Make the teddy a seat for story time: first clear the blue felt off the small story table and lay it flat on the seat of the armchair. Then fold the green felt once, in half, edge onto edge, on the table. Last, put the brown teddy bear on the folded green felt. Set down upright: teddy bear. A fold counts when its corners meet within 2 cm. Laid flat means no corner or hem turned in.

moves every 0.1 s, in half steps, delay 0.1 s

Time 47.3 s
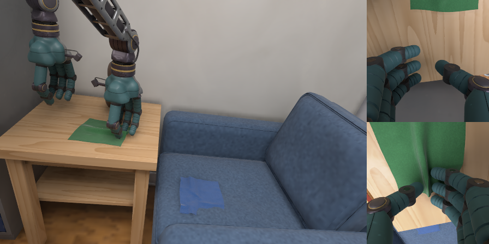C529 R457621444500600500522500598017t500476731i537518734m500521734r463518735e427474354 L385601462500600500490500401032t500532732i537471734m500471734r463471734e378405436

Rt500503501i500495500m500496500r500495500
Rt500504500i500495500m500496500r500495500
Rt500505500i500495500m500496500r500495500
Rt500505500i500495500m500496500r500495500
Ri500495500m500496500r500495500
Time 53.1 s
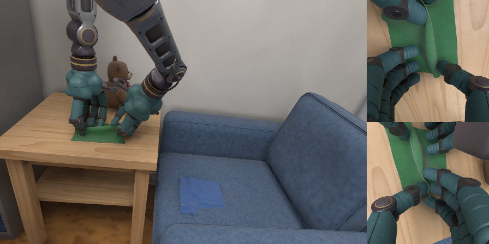C529 R458617443454584527515477596000t500486732i537502733m500513735r463501733e463484330 L423620445500600499489499401037t500534732i537469734m500469734r463469734e422422436

Lm500498501
Li500499501r500499500
hold
L502508499t500495500i500504500m500504500r500504500
L502506499
L501504497t500499500i500505500m500504500
Lt500502500i500504500m500504500r500504500
Li500504500m500504500r500504500
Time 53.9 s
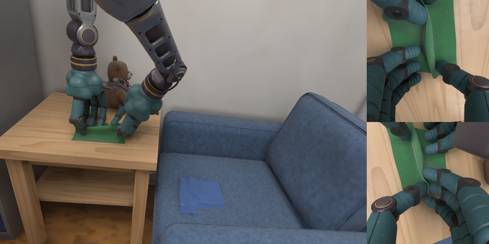C529 R458617443454584527515477596000t500486732i537502733m500513735r463501733e463485330 L423620445500600499489499401031t500531732i537472734m500472734r463472734e421422436

Li500504500r500504500
L501504497i500504500m500504500r500504500
Li500504501r500504501
Li500504501m500504501r500504501
Li500504500r500505500
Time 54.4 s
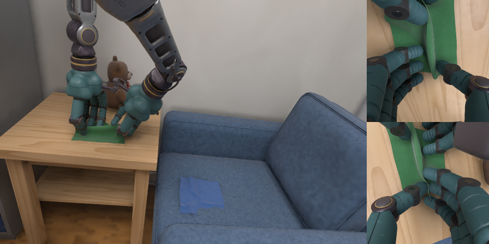C529 R458617443454584527515477596000t500486732i537502733m500513735r463501733e463484330 L423620445500600500489500401027t500532731i537478734m500478734r463477734e422422436

Li500505500m500504501r500506500
L500502496i500505500m500505500r500506500
Li500505500m500505500r500505500
Li500505500m500505500r500506500
Li500505500m500505500r500506500
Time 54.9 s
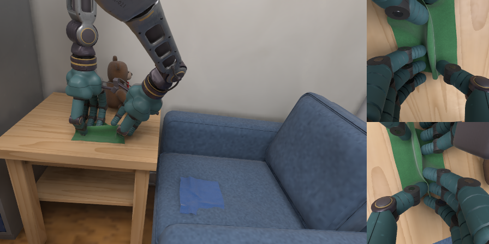C529 R458617443454584527515477596000t500486732i537502733m500513735r463501733e463484330 L423620445500600500489500401021t500533731i537485735m500484734r463484735e422422436

Li500505500m500505500r500505500
Li500505500m500505500r500506500
Li500505500m500505500r500506500
Li500505500m500505500
Lt500499500i500501500m500500499r500501499
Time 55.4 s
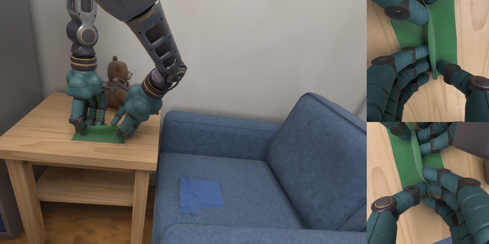C529 R458617443454584527515477596000t500486732i537502733m500513735r463501733e463484330 L423620445500600500489500401014t500533731i537492735m500491734r463493735e422422436

Lt500495499i500501499m500501499r500502499
Lt500491498i500503498m500503499r500504498
Lt500490497i500504498m500504499
Lr500504499
Lt500495499i500503499m500503499r500503499
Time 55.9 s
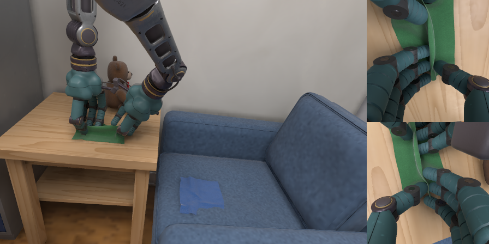C529 R458617443454584527515477596000t500486732i537502733m500513735r463501733e463484330 L423620445500600500489500401002t500526730i537496733m500495733r463497733e422422436

hold
Li500502500
Lt500496499i500502500m500503499
Rt500507497i500499500
Rt500508497 L503498497t500497499
L504496498
L502496499m500503499
L502494499t500498500i500499501r500500501
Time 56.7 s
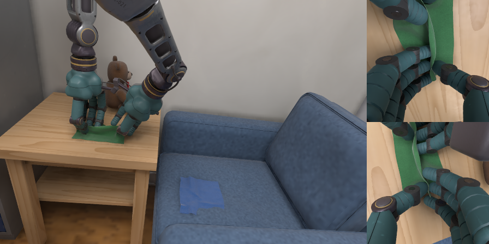C529 R458617443454584527515477596000t500486732i537501733m500514735r463501733e463484330 L423620445500600500489500401000t500524729i537500732m500495733r463500732e422422436

hold
L501490497r500499500
R500496496 L501482497
R502484495503500501500 L502470499504500505500m500504499
R503466492505498502500 L502460499509500507500
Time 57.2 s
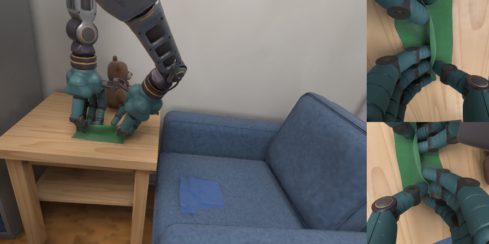C529 R458617443454584527515477596000t500486732i537501733m500514736r463501733e463484330 L423618445500600500489500401000t500524730i537499733m500495733r463500733e421420435

R506454489507496501500 L504452500513500510500
R504452489507496501500 L503448503514500512500
R503456492508498503500 L503452503514500512500t500497499
R503466492506498504500 L503464503511500511500
R504478494 L503476503508500509500
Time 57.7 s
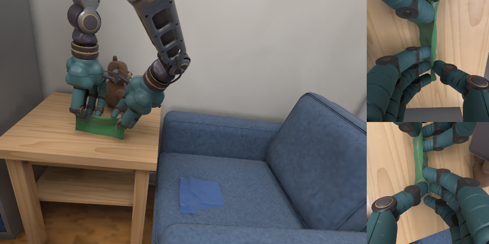C529 R459606442452582531513472595000t500487732i537501733m500514736r463501733e468475325 L423606446494599509489508401000t500524730i537499733m500496734r463499732e434410419

R501488497501498502500 L503488503
Rm500492497
hold
hold
hold
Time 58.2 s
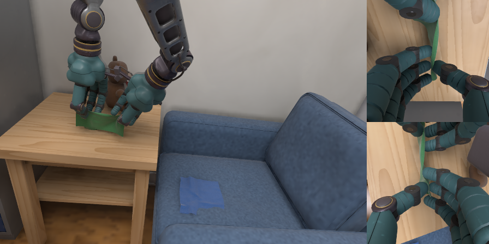C529 R459604441451581532513471595000t500487732i537501733m500514736r463501733e470473323 L423603447490599512489511401000t500524730i537499733m500496734r463499732e440408413

hold
L498496496
hold
hold
hold
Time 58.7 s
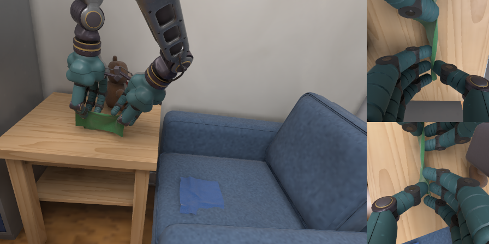C529 R459604441451581532513471595000t500487732i537501733m500514736r463501733e470473323 L423603447490599513489511401000t500524730i537499733m500496734r463499732e440408412

hold
hold
hold
hold
hold
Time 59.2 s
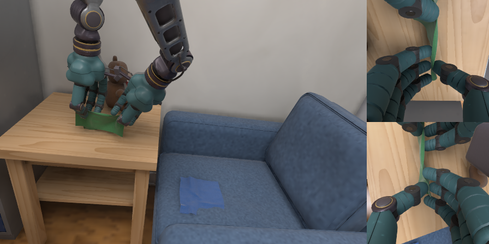C529 R459604441451581532513471595000t500487732i537501733m500514736r463501733e470473323 L423603447490599513489511401000t500524730i537499733m500496734r463499732e440408412

hold
R500510485503500501500 L500510485503500503500
R499524472503498503500 L501524471507500506500
R499532461505498502500 L501532461511500506500e592558456
R498530460505498502500 L499530457512500508500e597562443
R496524460505498502500 L497526458512500508500e591560439
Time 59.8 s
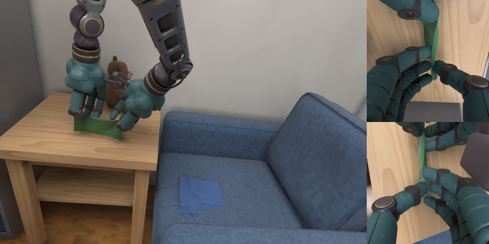C529 R459608437450580533512469594000t500487732i537501733m500514736r463501733e473475320 L423607442488598516489515402000t500524730i537499733m500496734r463499733e451414407

R498520460505498502500 L497522458510500509500
R498516460505496502500 L497520458510500509500
R498512460505496502500 L497518458510498509500
R497512458505496502500 L496518456510498509500
R498512460505498502500 L499518457510500509500
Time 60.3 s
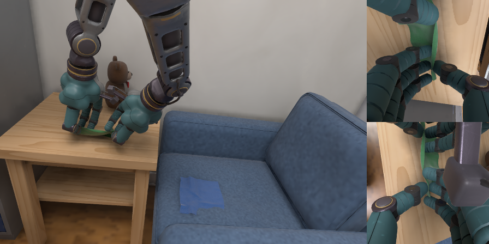C529 R457613427448578536510464593000t500487732i537501733m500514736r463501733e480476310 L421614432481595525489523403000t500524730i537499733m500496734r463499733e472427388

R497510462504498505500 L499516461510500509500
R498508470 L498512470509500505500
R497504484501498502500 L499506483503500503500
R498502494 L499500494501500502500
hold
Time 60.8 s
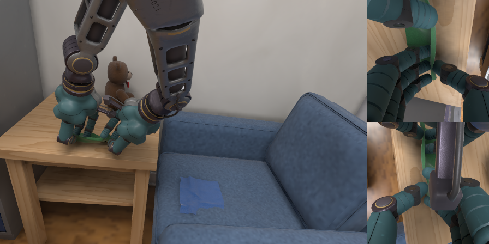C529 R456616419446575538510461591000t500487732i537501733m500514736r463501733e485477302 L420617424476592532488530405000t500524730i537499733m500496734r463499733e483438369

hold
hold
R501498497
L501500497
hold
Rt500505497i500502500m500494497r500502500 Lt500498499i500498500m500501499r500498500
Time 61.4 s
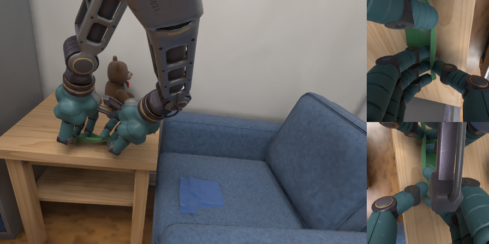C529 R456616419446575538509461592000t500487732i537501733m500514736r463501733e484477303 L420617424476592531488529405000t500524730i537499733m500496734r463499733e484438369

Rt500497499i500511501m500501498r500511501 Lt500501500i500489501m500492500r500489502
Rt500488500i500519501m500509499r500520501 Lt500504501i500481501m500482500r500479502
Rt500485501i500520501m500511500r500520501 Lt500505502i500480501m500480501r500480502
Rt500487501i500516501m500510501r500515501 Li500484501r500485501
Rm500505500 Lr500492500
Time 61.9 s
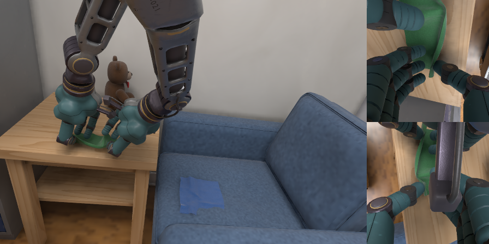C529 R456616419446575538509461592019t500476732i537519734m500523735r463520734e484477303 L420617424476592532488529405020t500527731i537481734m500479734r463480734e484438369

Rt500497500
hold
R501498493r500501500 L501498493
R500498485 L500496485
R499496477e501492497 L499496477
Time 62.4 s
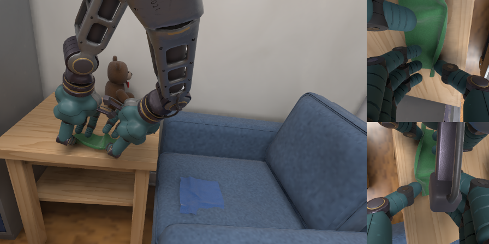C529 R456616418446576538509461592026t500471732i537526735m500526734r463526735e485477303 L420617423476592531488529405025t500528732i537474735m500474735r463474734e484438369

R498496475e500490500 L500496474
R501496476 L499496477
R501498476 L499496477
R498496475 L499496477
R499494477 L499494477
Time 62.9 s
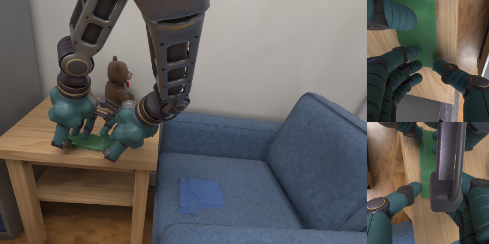C529 R455615412447575538510461591026t500471732i537526735m500526734r463526735e487473299 L420617417476592532488530405025t500528732i537474735m500474735r463474734e485438364

R502482480 L499484483496500500500
R507466486 L501468491488502498500
R513450490498500501500 L501454502484502498500t500506500i500494500m500494500r500495500
R519440488497502499500 L503444512481502497500t500511500i500489500m500489500r500489500
R529440472493508494500 L511440519480502493500t500516500i500484500m500484500r500484500
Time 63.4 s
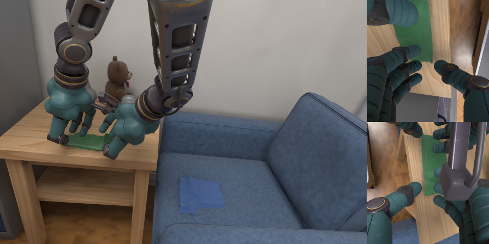C529 R457607409447576538510461591026t500471732i537526735m500526734r463526735e488467294 L419610415478594525487523403031t500531732i537472735m500472735r463472734e479428369

R542446451486516488500 L514440529481502491500t500518500i500482500m500482500r500482500
R549452437482520484500 L519442535485504489500t500518500i500483500m500482500r500482500
R551454432480522483500 L523442538487504490500i500488500m500488500r500488500
R553456430479522481500 L524442542487506490500t500501500i500500499m500500499r500500501
R552458428476522480500 L528442545487508490500t500502500i500498500m500499500r500499500
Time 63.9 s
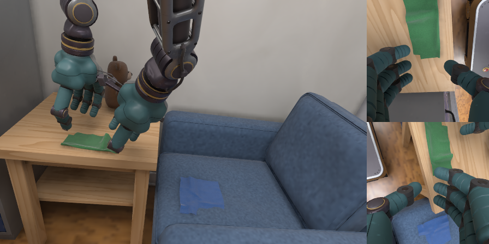C529 R469595395464586536522470593026t500471732i537526735m500526734r463526735e484440289 L424595423486598512484509402076t500553732i537449735m500448735r463449734e452402391

R549462427474520481500 L531442548490512491500t500507500i500493500m500494500r500494500
R547466428471518482500 L537440550492514491500t500514500i500486500m500486500r500486500
R548468425470516480500 L539440551492518492500t500518500i500483500m500483500r500483500
R546468426468516481500 L540440553492518492500t500519500i500482500m500482500r500482500
R542472425468516481500 L542442552495518493500t500519500i500482500m500482500r500482500
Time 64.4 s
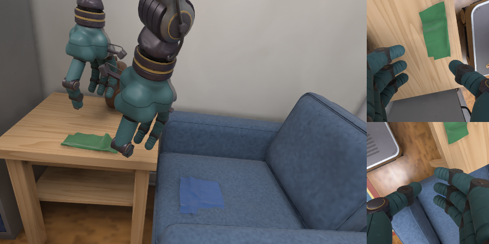C529 R482586375486597521535485592026t500471732i537526735m500526734r463526735e468414294 L432580435495600504471502404102t500566732i537435735m500436735r463436735e423387402

R540474431469514483500 L540446548495518493500t500519500i500482500m500481500r500481500
R534478442474510485500 L536456539495516493500t500516500i500485500m500485500r500485500
R526484459479508487500 L525468528496512495500
R517492473485504491500 L517480514498506496500
hold
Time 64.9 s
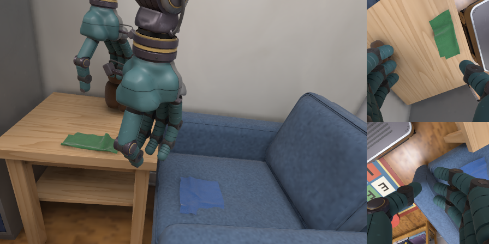C529 R490580360499600503545498590026t500471732i537526735m500526734r463526735e450404305 L440568446499600500458499409147t500589732i537413735m500413735r463413735e407383406

hold
hold
hold
hold
hold
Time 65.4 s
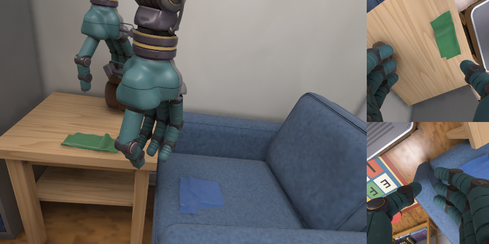C529 R491580359500600500544500590026t500471732i537526735m500526734r463526735e448403307 L441568446500600500458500409149t500590732i537412735m500413735r463413735e406383406

R501502497
L506498498
hold
R504500498 L503498497
hold
L501500497500502500500t500495500i500502500m500502500r500501500
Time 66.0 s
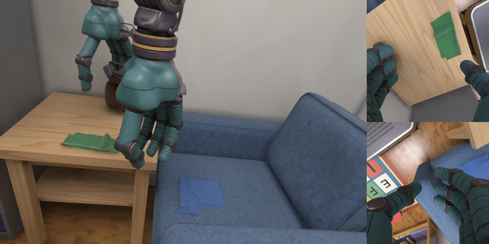C529 R491581359500600500544500590026t500471732i537526735m500526734r463526735e448404308 L441568446500600500458500409149t500590732i537412735m500413735r463413735e406383406

L500512496500514500500t500489500i500508500m500508500r500507500
L498524490500528500500t500487500i500511500m500511500r500511500
L499532487500534500500t500491500i500511500m500511500r500511500
L497532488500536500500i500511500m500510500r500511500
L497532488500536500500t500497500i500504500m500505500r500504500
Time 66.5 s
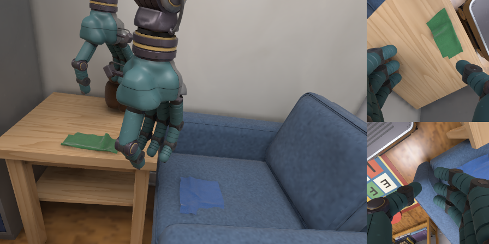C529 R491581359500600500544500590026t500471732i537526735m500526734r463526735e448404308 L440573445500600500444500417128t500579732i537422735m500423735r463422735e408385408

L497532488502536499500t500496500i500504500m500504500r500504500
L499532487502536499500t500503500i500501500m500501500r500501500
L499532487500536500500t500500499i500504500m500504500r500504500
L497532488500536500500t500498500i500502500m500501500r500502500
L498532490502534499500t500498500i500501500r500500499
